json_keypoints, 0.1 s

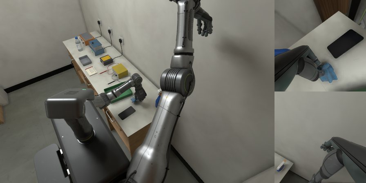R 700 121 1627, 0 0 -100, 100 0 0, 114, tips 18 -13 147, 25 124 148, 5 125 149, -15 125 145, -33 123 122. L 560 448 899, -2 43 -90, -4 90 43, 0, tips 18 -43 148, 20 -62 150, 8 -52 87, -12 -48 77, -25 -47 69. Camera 76 -340 2038, 35 57 -74, 83 -56 -3
{"right": {"points": [699.9, 121.1, 1747.4, 632.5, 120.9, 1627.6, 766.7, 120.9, 1627.2], "thumb": [17.7, -12.7, 147.0], "index": [25.1, 124.1, 148.4], "middle": [4.7, 124.6, 149.1], "ring": [-14.9, 125.1, 144.7], "little": [-33.4, 123.0, 122.4]}, "left": {"points": [562.4, 396.3, 1007.5, 559.2, 456.6, 903.3, 560.0, 438.5, 894.8], "thumb": [17.9, -43.1, 148.2], "index": [19.6, -62.0, 149.7], "middle": [7.7, -51.9, 86.8], "ring": [-11.9, -48.4, 76.8], "little": [-25.0, -47.0, 69.3]}}

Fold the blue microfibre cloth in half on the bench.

{"right": {"points": [699.5, 122.2, 1747.3, 632.2, 121.9, 1627.4, 766.4, 122.0, 1627.2], "thumb": [17.7, -12.6, 147.0]}, "left": {"points": [561.9, 388.7, 996.2, 559.3, 433.9, 884.6, 560.2, 414.3, 878.6], "thumb": [18.0, -46.4, 147.3], "index": [19.8, -59.7, 149.3], "middle": [7.7, -51.9, 86.1], "ring": [-11.9, -48.5, 76.3], "little": [-25.4, -47.2, 68.6]}}
